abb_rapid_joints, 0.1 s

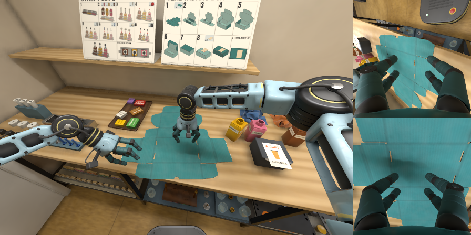R joints 107 19 -112 90 107 -74 -25, 477 -43 93, 0 0 -100, -1 100 0, 52, tips 19 -34 131, 19 34 131, -19 34 131, -19 -34 131. L joints 81 83 -87 127 -64 61 125, 371 180 113, 0 -62 -79, -1 79 -62, 57, tips 19 37 131, 19 -37 131, -19 -37 131, -19 37 131. Torso joints 614. Base. Head 0 43. Camera 136 1 539, 73 0 -68, 0 -100 0
T_ROB_R: MoveAbsJ [107.1,18.8,-112.4,90.1,106.7,-74.1,-24.6], vmax, fine, tool0;
T_ROB_R: g_MoveTo 52.1;
T_ROB_R: Set_thumb [18.6,-34.3,131.2];
T_ROB_R: Set_index [18.6,34.1,130.9];
T_ROB_R: Set_middle [-18.6,34.0,130.9];
T_ROB_R: Set_ring [-18.6,-34.1,130.9];
T_ROB_L: MoveAbsJ [80.8,82.9,-87.4,126.8,-64.5,60.7,125.1], vmax, fine, tool0;
T_ROB_L: g_MoveTo 57.4;
T_ROB_L: Set_thumb [18.6,37.0,131.2];
T_ROB_L: Set_index [18.6,-36.6,131.3];
T_ROB_L: Set_middle [-18.6,-36.6,131.3];
T_ROB_L: Set_ring [-18.6,36.7,131.2];
Set_torso [614.0];
Set_base [0.0,0.0,0.0];
Set_head [-0.1,43.0];

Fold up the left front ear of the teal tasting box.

T_ROB_R: MoveAbsJ [107.3,18.9,-112.5,90.2,106.8,-74.0,-24.6], vmax, fine, tool0;
T_ROB_R: g_MoveTo 51.9;
T_ROB_R: Set_thumb [18.6,-34.0,130.7];
T_ROB_R: Set_index [18.6,34.4,130.9];
T_ROB_R: Set_middle [-18.6,34.4,130.9];
T_ROB_R: Set_ring [-18.6,-34.4,130.9];
T_ROB_L: MoveAbsJ [81.1,82.8,-87.5,126.6,-64.4,60.7,125.1], vmax, fine, tool0;
T_ROB_L: g_MoveTo 57.8;
T_ROB_L: Set_thumb [18.6,37.5,131.1];
T_ROB_L: Set_index [18.6,-37.0,131.3];
T_ROB_L: Set_middle [-18.6,-37.0,131.3];
T_ROB_L: Set_ring [-18.6,37.0,131.3];
Set_torso [586.2];
Set_base [-0.1,0.0,0.0];
